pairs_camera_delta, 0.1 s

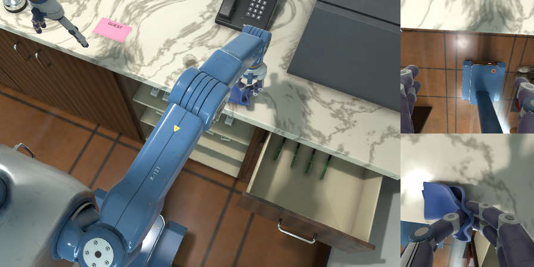R 156 -142 1081, 6 41 91, 99 10 -12, 0, tips 0 -8 146, 12 6 147, -12 7 148. L -404 -288 977, 0 40 92, 92 37 -15, 126, tips 0 75 145, 12 -74 147, -12 -74 147. Camera 1208, 0 -39 -92

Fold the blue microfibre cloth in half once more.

R: position x=+0 y=+0 z=+0 rotation rx=+0.0 ry=-0.1 rz=-0.1 thumb thumb_x=+0 thumb_y=+34 thumb_z=-23 index index_x=+0 index_y=-27 index_z=-16 middle middle_x=+0 middle_y=-28 middle_z=-17 | L: rotation rx=+0.1 ry=+0.0 rz=+0.0
